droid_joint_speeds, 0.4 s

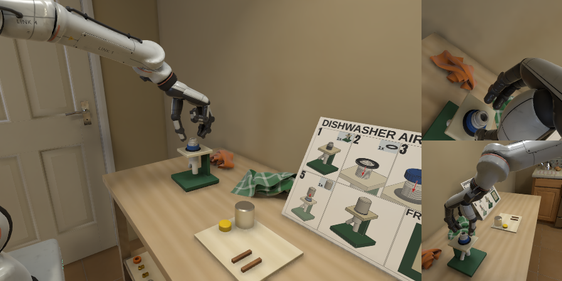R joints -25 5 99 -39 50 27, 638 216 184, 3 -3 -100, 100 -3 3, 49, tips 22 32 177, 33 101 178, 9 102 178, -14 57 88, -31 57 78. Torso joints 430. Camera 220 -552 418, 52 81 -29, 84 -55 -2

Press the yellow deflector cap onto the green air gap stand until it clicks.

[0.47, -0.27, 0.14, 1.03, -0.11, -1.59, 0.66, 0.000, 0.000, 0.000, 0.001, -0.003, -0.001, 0.000, 0.000, 0.000, 0.000, 0.000, 0.007, -0.001, 0.001, 0.002, 0.000]
